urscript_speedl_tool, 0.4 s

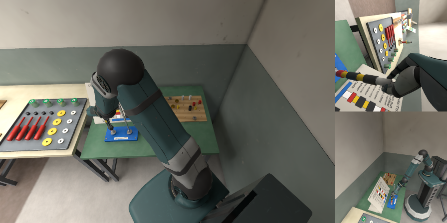R -370 661 521, -1 76 65, -100 0 0, 6, tips 16 31 125, 16 60 126, 7 44 66. Base. Head -36 52. Camera 1645, 0 78 62, 100 0 0

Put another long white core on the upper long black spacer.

speedl(in_tool([0.005, 0.000, -0.005, 0.00, 0.00, 0.00]), a=5)
rq_move(235)
set_thumb([-0.005, -0.022, 0.004])
set_index([-0.003, 0.021, 0.006])
set_middle([0.000, 0.000, 0.000])
set_base([0.000, 0.000, 0.000])
set_head([0.00, 0.00])
